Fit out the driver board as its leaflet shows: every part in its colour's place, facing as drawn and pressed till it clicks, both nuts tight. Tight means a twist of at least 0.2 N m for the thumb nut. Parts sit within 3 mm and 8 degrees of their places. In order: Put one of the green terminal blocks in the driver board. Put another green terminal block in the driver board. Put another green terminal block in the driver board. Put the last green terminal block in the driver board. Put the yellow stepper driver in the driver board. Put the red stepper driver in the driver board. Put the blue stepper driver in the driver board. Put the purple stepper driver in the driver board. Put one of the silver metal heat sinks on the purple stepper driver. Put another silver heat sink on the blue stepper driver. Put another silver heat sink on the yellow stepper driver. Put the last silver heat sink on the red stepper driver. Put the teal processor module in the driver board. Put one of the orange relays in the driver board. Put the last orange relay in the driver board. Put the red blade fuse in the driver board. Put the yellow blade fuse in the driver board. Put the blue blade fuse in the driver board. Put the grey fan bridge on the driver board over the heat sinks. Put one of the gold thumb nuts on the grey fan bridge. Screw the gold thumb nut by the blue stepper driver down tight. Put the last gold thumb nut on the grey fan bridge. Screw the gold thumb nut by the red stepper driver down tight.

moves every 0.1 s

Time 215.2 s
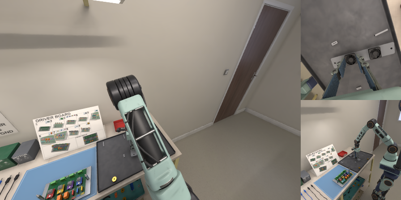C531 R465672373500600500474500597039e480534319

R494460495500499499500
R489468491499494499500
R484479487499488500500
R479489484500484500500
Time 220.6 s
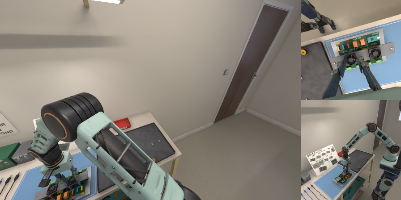C531 R390665315500600500410500457039e455538297

hold
hold
hold
hold
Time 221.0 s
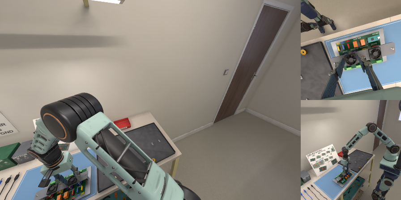C531 R391665315501600500410501457051e455538296

hold
hold
R502488500
R507477501500499500497
R520476502500497501500
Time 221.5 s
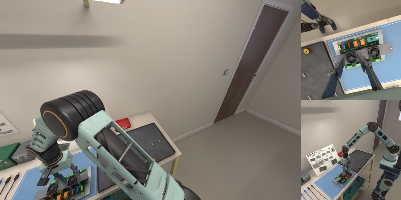C531 R392660315500600501410501457051e458535296

R535483504500495500494
R544494506500493500500
R548504506499493499500
R550510506499493499497
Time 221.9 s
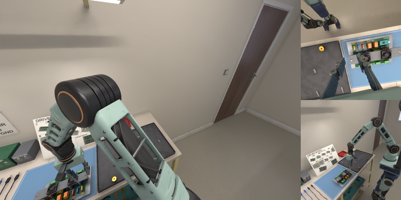C531 R409656317500600500414500449045e470526296

R549510506500493499494
R550510506500493499500
R550510506500493499496
R548512506500493499500
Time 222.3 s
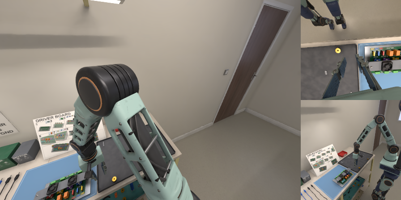C531 R429660319500600500419500441037e480521298

R544515506500493499500
R529518504
R514519502500498499500
R504513501
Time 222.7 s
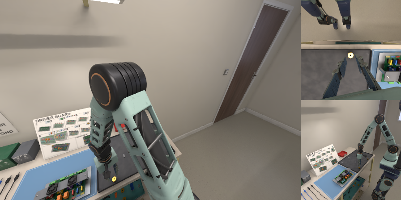C531 R444668321500600500425500434035e482521301

R501506500
hold
hold
hold
hold
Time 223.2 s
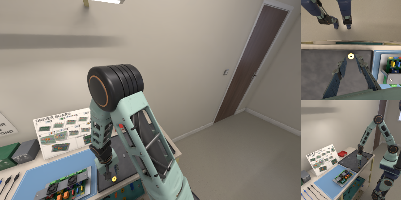C531 R445670321501600500425501434035e481522302

R500509500
R500518500
R500520500
R500516500
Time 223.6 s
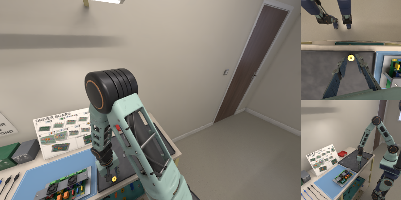C531 R445676321501600500425501434035e477526304

R500509500
R499504500
hold
hold
R500500500500500500465
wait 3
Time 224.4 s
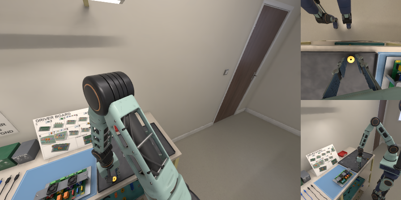C531 R445678321501600500425501434035e474527305

hold
hold
hold
hold
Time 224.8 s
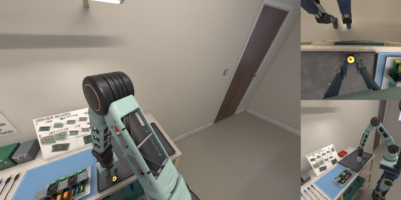C531 R445678321501600500425501434024e474527305

hold
hold
hold
hold
R500486500
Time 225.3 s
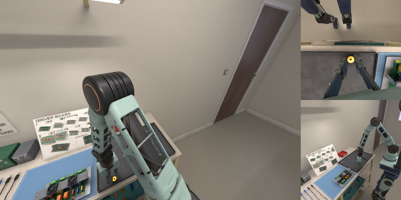C531 R445678321501600500425501434024e475527305

R500472500
R497463499
R494461500500499500500
R490469500499494500500
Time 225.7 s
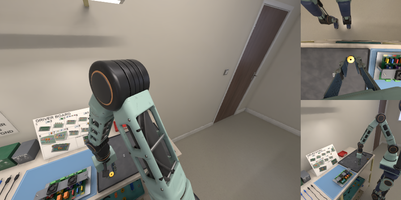C531 R443662321500600501426501433024e484519299

R488481500499488500500
R487491501500484500500
R486494501500482500500
R486495500500481500500
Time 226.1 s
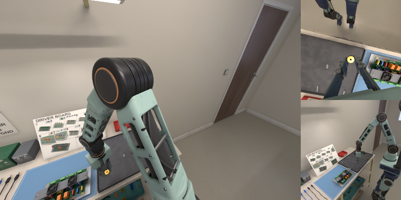C531 R437657321500600500445500417024e486518298

R485496500500481500500
R484497500500481500500
R483498500500482500500
R482498500500482500500
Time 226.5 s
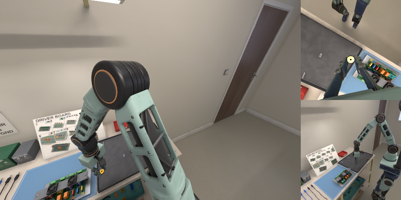C531 R430656321501600500470500405024e484520301

R482498500500481500500e496506510
R482498501500481501500
R483498500500482501500
R482497500500482501500
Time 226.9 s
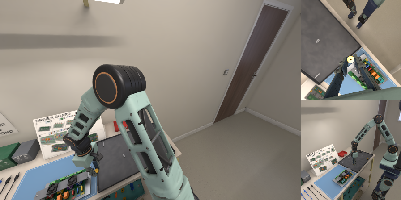C531 R422655321500600500499500400024e482523305

R483498500500482500500
R483498501500481500500
R483498500500481500500
R483498500501482500500
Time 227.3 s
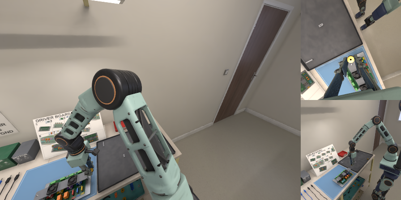C531 R415654322501600500527500404024e479526308

R483498499500482500500
R483499500500482501500
R485501501500482501500
R488504500500484500500
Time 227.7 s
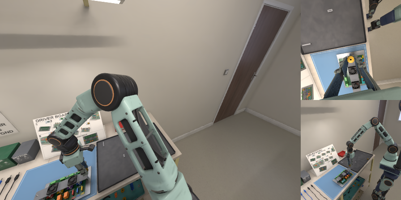C531 R408654322500600500552500415024e476529311

R490507500500488500500
R492510500500493500500
R495511500
R497510500
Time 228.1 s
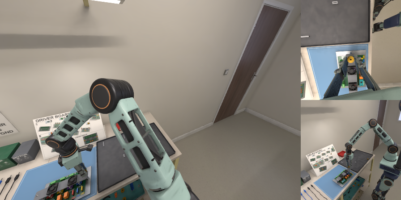C531 R405659322501600500560500420024e473534313

R499507500
R500503500
R501502500
hold
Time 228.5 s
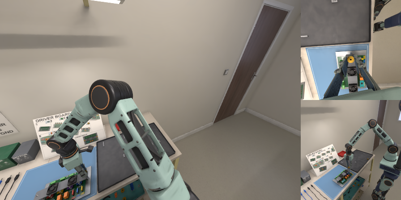C531 R405660322500600500560500420024e472534314

hold
hold
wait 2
R500500500500497500500
R500500500500493500500
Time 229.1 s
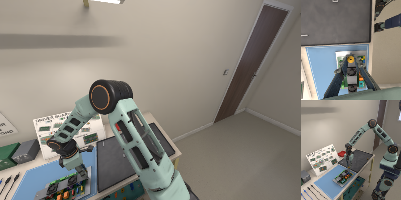C531 R405661322500600500562500422024e472535314

R500500500500489500500
R500500499500486500500
R500500500500485500500
R500500500500484500500
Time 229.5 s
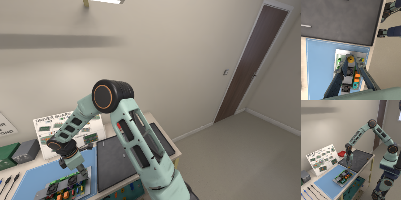C531 R405661322500600500577500436024e473535316

R500500500500484500500
R500500500500484500500
R500500500500485500500
R500500500500486500500
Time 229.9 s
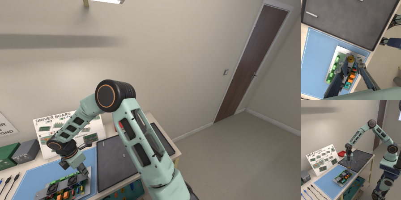C531 R405661322500600500590500457024e473536318

R500500500500490500500
R500500500500495500500
R500500500500497500500
hold
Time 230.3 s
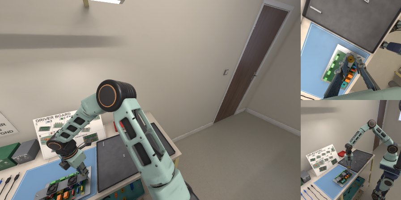C531 R405661322500600500593500464024e474537319

R500500500500499500500
hold
hold
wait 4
R500502500
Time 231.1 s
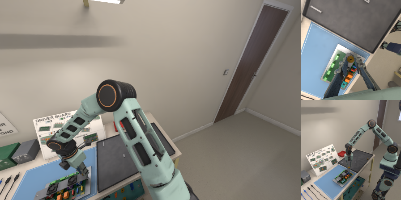C531 R405661322500600500594500465024e474537319

R500504499
R500505499
R500504499
R500504500
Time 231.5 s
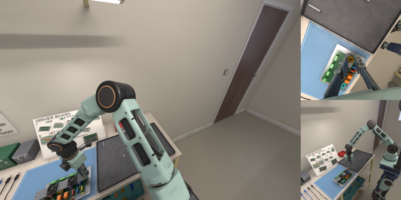C531 R405663321500600500594500465024e473538319

R500504500
R500503500
hold
hold
R500503500500522500500
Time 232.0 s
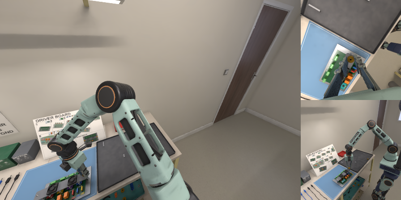C531 R404663321500600500592500461024e473538319

R500503500500545500500
R500503500500553500500
R500503500500554500500
R500503500500554500500
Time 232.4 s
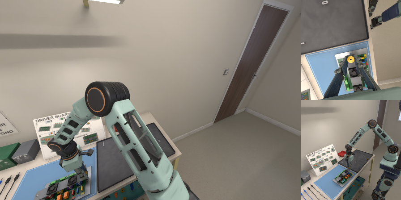C531 R404663321500600500537500407024e470535313

R500503500500555500500
R500503499500555500500
R500503499500554500500
R500503499500555500500e492498486
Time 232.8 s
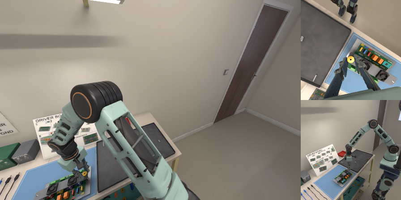C531 R404663322500600500458500409024e466533305

R500503499500555500500
R500503499500554500500
R500503498500554500500
R500503498500555500500
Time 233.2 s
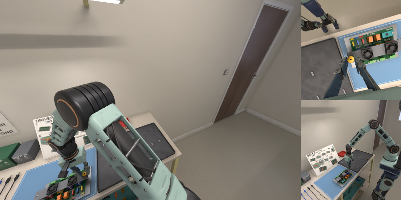C531 R404663322500600500405500468024e463532299

R500503498500555500500
R499503498500554500500
R499503498500555500500
R499503498500555500500
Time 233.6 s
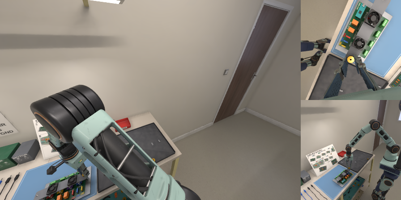C531 R405663322500600500412500547024e460532291

R499503498500555500500
R499503498500554500500
R499503498500551500500
R498503498500532500500
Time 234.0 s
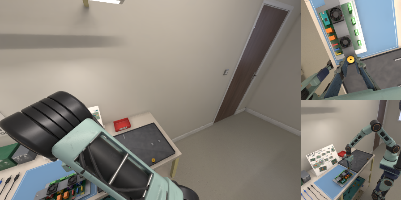C531 R405663322501600500467500594024e456533284

R498503498500512500500
hold
hold
R499500499
R500498500
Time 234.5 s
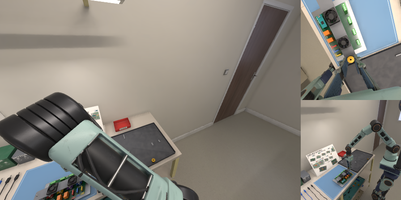C531 R405663322501600500471500596024e456533283

R501497500
hold
hold
R500497500500500500510
R500497500500500500508
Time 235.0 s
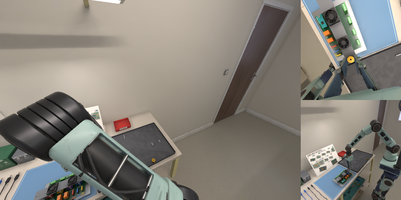C531 R405663322501600500471500596027e456532283

hold
hold
R500501500500489500500
R500501500500468500500
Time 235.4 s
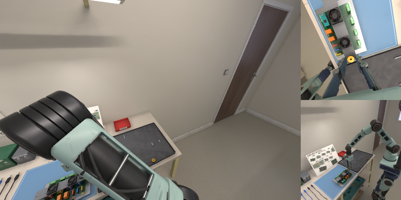C531 R405662322500600500459500591034e457532284

R501501501500454500500
R500500500500449500500
R500500500500449500500
R500500500500450500500
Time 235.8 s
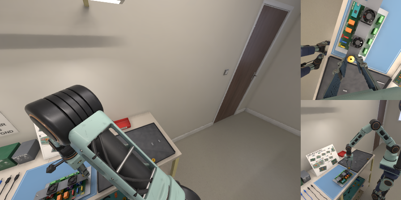C531 R405662322500600500407500537032e460531290

R500500500500449500500
R500500500500450500500
R500500500500449500500
R500501500500449500500
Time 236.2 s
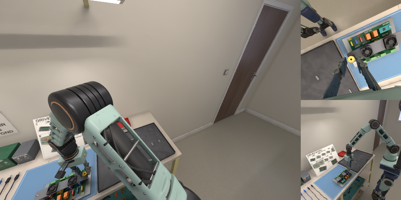C531 R405662322500600501407500462032e463531296

R500501500500449500500
R500500500500449499500e508503520
R500500500500450499500
R499501500499450500500
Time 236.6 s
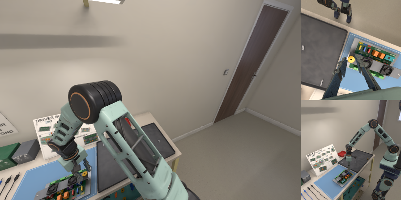C531 R405663322500600501460501408032e466532304

R500501499499449500500
R500500500500450500500
R500500500500449500500
R500501500500449500500
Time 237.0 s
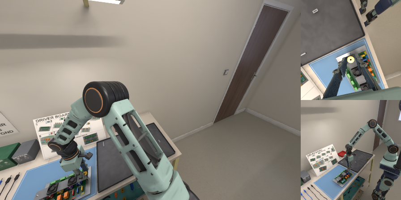C531 R405663322500600500535500406032e469534311

R500500500500450500500
R500500500500449500500
R500500500500449499500
R500501500500449499500
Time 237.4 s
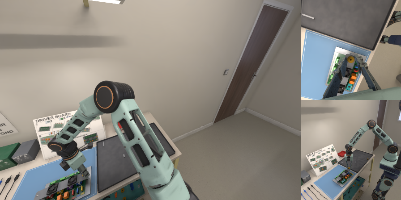C531 R405663322500600500586500449032e472537318

R500501499500449500500
R500500500500449500500
R500500500500449500500
R499501500500450500500
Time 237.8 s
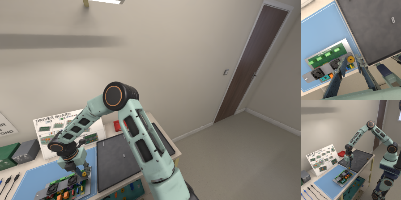C531 R405663321500600501597500524032e475541324

R500501500500461500500
R500500500500481500500
hold
hold
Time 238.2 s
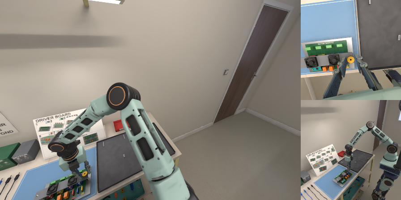C531 R405663321500600501583499556032e476543327

R500500500500500500468
R500500500
hold
hold
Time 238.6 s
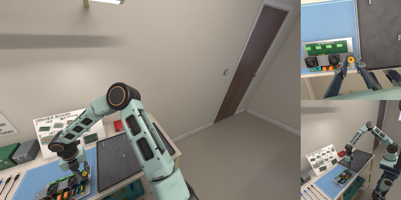C531 R405663321500600501583499556025e476543327

hold
hold
R500500500499512500500
R500500500500534500500
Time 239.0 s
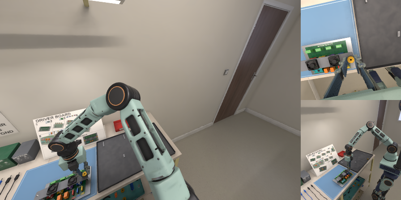C531 R405663321501600500590500544025e476543327

R500500499500549500500
R500500499500553500500
R500500499500552500500e494492486
R500500499500553500500
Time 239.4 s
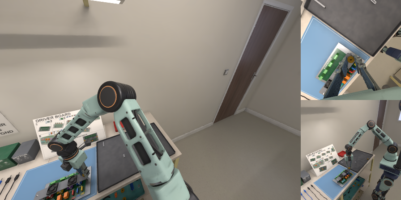C531 R405663321501600500594499467025e473539320

R500500499500553500500
R500500499501554500500
R500500499501553500500
R500500499500553500500
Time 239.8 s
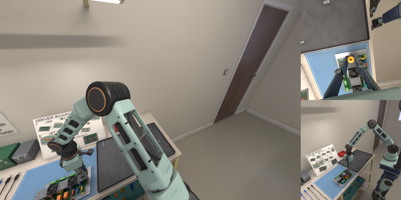C531 R405663321501600500540500409025e470535313

R500500499500553500500
R500500499501553500500
R500500499501553500500
R500500499500553500500
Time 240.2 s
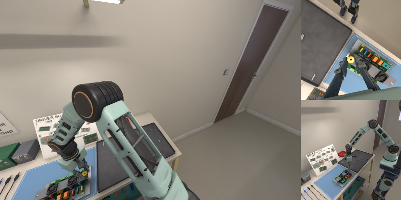C531 R405663321500600500462500408025e467533306

R500500499500553500500
R500500499501553500500
R500500499500553500500
R500500499500554500500
